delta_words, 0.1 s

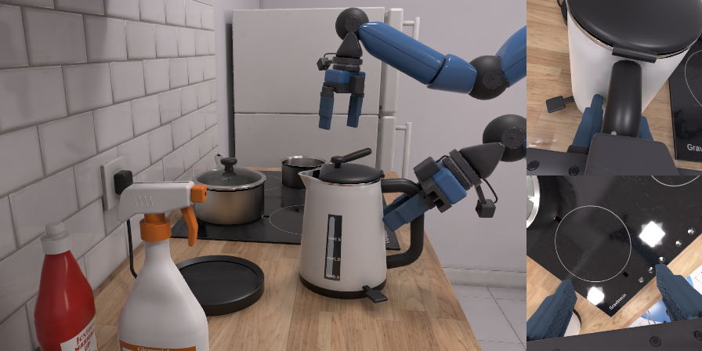R 180 174 1106, -9 100 1, 74 7 67, 94. L 220 284 756, -75 64 14, 17 -1 98, 28. Camera 401, 0 26 96, 100 1 0

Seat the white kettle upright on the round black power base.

R right 1 up 1 tipaway 0 L up 22 tipleft 1 close 28
